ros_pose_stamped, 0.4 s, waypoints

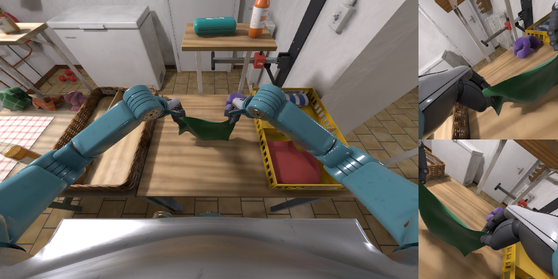R 495 -91 149, 0 18 -98, 100 0 0, 1, tips 16 40 123, 22 58 125, 5 56 124. L 495 114 148, 0 -19 -98, -100 0 0, 2, tips 17 -39 123, 21 -55 124, 4 -57 123. Base. Head 0 57. Camera 127 0 581, 54 0 -84, 0 -100 0
right_pose: {position: {x: 0.4946, y: -0.0915, z: 0.1486}, orientation: {x: -0.705, y: -0.704, z: -0.061, w: 0.063}}
right_gripper: {position: 0.0014}
right_thumb: {thumb_x: 0.0158, thumb_y: 0.0404, thumb_z: 0.1233}
right_index: {index_x: 0.0218, index_y: 0.0576, index_z: 0.1253}
right_middle: {middle_x: 0.0045, middle_y: 0.0560, middle_z: 0.1245}
left_pose: {position: {x: 0.4947, y: 0.1139, z: 0.1484}, orientation: {x: 0.704, y: -0.704, z: 0.067, w: 0.065}}
left_gripper: {position: 0.0018}
left_thumb: {thumb_x: 0.0167, thumb_y: -0.0392, thumb_z: 0.1226}
left_index: {index_x: 0.0207, index_y: -0.0554, index_z: 0.1244}
left_middle: {middle_x: 0.0042, middle_y: -0.0565, middle_z: 0.1234}
base: {forward: 0.0000, left: 0.0000, turn_left: 0.000}
head: {pan: 0.001, tilt: 1.000}

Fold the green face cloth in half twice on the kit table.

right_pose: {position: {x: 0.4991, y: -0.0951, z: 0.1350}, orientation: {x: -0.706, y: -0.702, z: -0.068, w: 0.071}}
right_gripper: {position: 0.0000}
right_thumb: {thumb_x: 0.0172, thumb_y: 0.0554, thumb_z: 0.1173}
right_index: {index_x: 0.0205, index_y: 0.0452, index_z: 0.1205}
right_middle: {middle_x: 0.0039, middle_y: 0.0526, middle_z: 0.1230}
left_pose: {position: {x: 0.4989, y: 0.1220, z: 0.1269}, orientation: {x: 0.698, y: -0.697, z: 0.118, w: 0.118}}
left_gripper: {position: 0.0000}
left_thumb: {thumb_x: 0.0172, thumb_y: -0.0520, thumb_z: 0.1174}
left_index: {index_x: 0.0200, index_y: -0.0463, index_z: 0.1210}
left_middle: {middle_x: 0.0043, middle_y: -0.0547, middle_z: 0.1225}
base: {forward: 0.0000, left: -0.0001, turn_left: 0.000}
